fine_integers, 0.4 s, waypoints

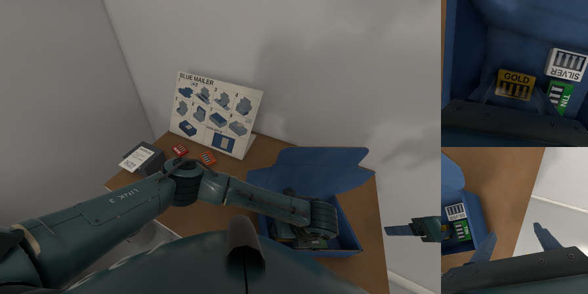R 301 -457 121, 27 3 -96, 10 -99 0, 78. L 299 -178 19, 17 3 -99, 9 -100 -1, 78. Base. Camera 110 8 575, 70 7 -71, 10 -99 0
30130,-45664,12065,-30956,-1628,-4230,7794,29922,-17841,1853,-31085,-1457,-2657,7792,0,0,0

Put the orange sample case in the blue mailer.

30129,-45662,12064,-30956,-1629,-4229,7794,29441,-16464,10215,-31089,-1459,-2730,9005,0,8,1
